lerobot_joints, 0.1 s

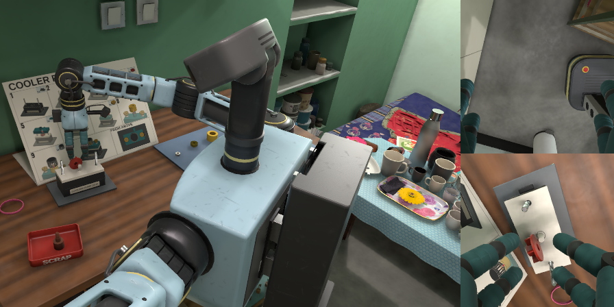R joints 84 23 -73 63 -102 101 84, 589 -158 134, 0 -1 -100, -69 73 -1, 29, tips 19 -23 131, 19 22 131, -19 23 131, -19 -23 131. L joints 31 119 -26 111 -64 88 -83, 337 472 221, 0 0 -100, 0 -100 0, 112, tips 19 66 131, 19 -66 131, -19 -66 131, -19 66 131. Torso joints 636. Base. Camera -160 576 811, 32 -78 -55, -89 -44 11
{"right_j1.pos": 84.2, "right_j2.pos": 23.0, "right_j3.pos": -72.8, "right_j4.pos": 62.6, "right_j5.pos": -102.2, "right_j6.pos": 100.7, "right_j7.pos": 84.1, "right_grip.pos": 26, "right_thumb_x.pos": 19.0, "right_thumb_y.pos": -23.4, "right_thumb_z.pos": 130.8, "right_index_x.pos": 18.6, "right_index_y.pos": 22.1, "right_index_z.pos": 130.7, "right_middle_x.pos": -18.6, "right_middle_y.pos": 22.8, "right_middle_z.pos": 131.0, "right_ring_x.pos": -18.6, "right_ring_y.pos": -22.7, "right_ring_z.pos": 131.1, "left_j1.pos": 30.5, "left_j2.pos": 119.2, "left_j3.pos": -26.4, "left_j4.pos": 111.4, "left_j5.pos": -64.0, "left_j6.pos": 87.6, "left_j7.pos": -83.3, "left_grip.pos": 100, "left_thumb_x.pos": 18.6, "left_thumb_y.pos": 66.1, "left_thumb_z.pos": 131.0, "left_index_x.pos": 18.6, "left_index_y.pos": -66.1, "left_index_z.pos": 131.0, "left_middle_x.pos": -18.6, "left_middle_y.pos": -66.1, "left_middle_z.pos": 131.0, "left_ring_x.pos": -18.6, "left_ring_y.pos": 66.1, "left_ring_z.pos": 131.0, "t1.pos": 635.5, "forward.pos": 0.0, "left.pos": 0.0, "turn_left.pos": 0.0}

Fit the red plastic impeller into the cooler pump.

{"right_j1.pos": 84.6, "right_j2.pos": 23.3, "right_j3.pos": -73.3, "right_j4.pos": 61.9, "right_j5.pos": -101.9, "right_j6.pos": 100.4, "right_j7.pos": 73.3, "right_grip.pos": 30, "right_thumb_x.pos": 19.1, "right_thumb_y.pos": -24.6, "right_thumb_z.pos": 130.7, "right_index_x.pos": 18.6, "right_index_y.pos": 24.5, "right_index_z.pos": 130.7, "right_middle_x.pos": -18.6, "right_middle_y.pos": 25.4, "right_middle_z.pos": 131.0, "right_ring_x.pos": -18.6, "right_ring_y.pos": -25.5, "right_ring_z.pos": 131.3, "left_j1.pos": 30.5, "left_j2.pos": 119.2, "left_j3.pos": -26.4, "left_j4.pos": 111.4, "left_j5.pos": -64.0, "left_j6.pos": 87.6, "left_j7.pos": -83.3, "left_grip.pos": 100, "left_thumb_x.pos": 18.6, "left_thumb_y.pos": 66.1, "left_thumb_z.pos": 131.0, "left_index_x.pos": 18.6, "left_index_y.pos": -66.2, "left_index_z.pos": 131.0, "left_middle_x.pos": -18.6, "left_middle_y.pos": -66.2, "left_middle_z.pos": 131.0, "left_ring_x.pos": -18.6, "left_ring_y.pos": 66.2, "left_ring_z.pos": 131.0, "t1.pos": 635.5, "forward.pos": 0.1, "left.pos": 0.0, "turn_left.pos": 0.0}
